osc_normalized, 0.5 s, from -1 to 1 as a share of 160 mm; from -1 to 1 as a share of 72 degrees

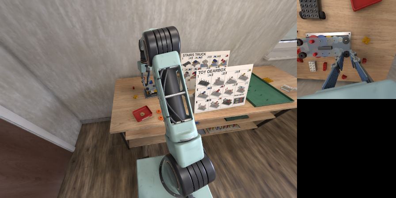R 621 58 101, 0 0 -100, -34 94 0, 23. Base. Head -8 48. Camera -2 124 604, 66 -9 -74, -14 -99 0

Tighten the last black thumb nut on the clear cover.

[-0.002, -0.004, -0.002, -0.002, 0.001, -0.746, 0.85, 0.000, 0.000, 0.000, 0.000, 0.000]
